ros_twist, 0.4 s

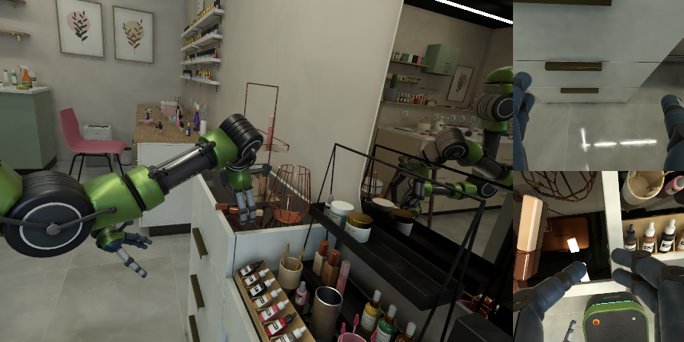R 745 33 900, 23 -1 -97, -3 -100 0, 25, tips 0 -21 145, 12 21 146, -12 21 146. L 502 226 675, 76 -5 -65, -8 -100 -2, 126, tips 0 75 145, 12 -74 147, -12 -74 147. Camera 503 -580 1231, 38 88 -30, 93 -36 11

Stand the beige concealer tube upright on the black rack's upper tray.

right_twist: {linear: {x: 0.041, y: 0.125, z: -0.001}, angular: {x: -0.01, y: -0.11, z: -0.42}}
right_gripper: {position: 0.011}
right_thumb: {thumb_x: 0.000, thumb_y: 0.034, thumb_z: -0.010}
right_index: {index_x: 0.000, index_y: -0.024, index_z: -0.005}
right_middle: {middle_x: 0.000, middle_y: -0.024, middle_z: -0.005}
left_twist: {linear: {x: 0.000, y: 0.000, z: 0.000}, angular: {x: 0.00, y: 0.00, z: 0.00}}
left_gripper: {position: 0.126}
left_thumb: {thumb_x: 0.000, thumb_y: 0.000, thumb_z: 0.000}
left_index: {index_x: 0.000, index_y: 0.000, index_z: 0.000}
left_middle: {middle_x: 0.000, middle_y: 0.000, middle_z: 0.000}
